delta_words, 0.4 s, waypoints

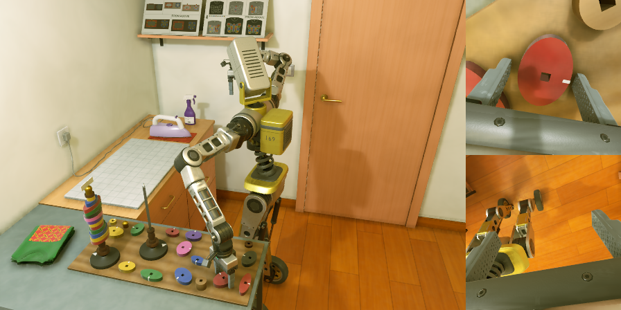R 5 638 1974, 0 100 0, 41 0 91, 110. L -49 1027 969, 1 100 0, -59 1 81, 75. Base. Camera 1894, -1 47 88, 100 2 0

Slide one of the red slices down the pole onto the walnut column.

R right 0 L left 1 away 1 tipaway 0 close 38 B500500500
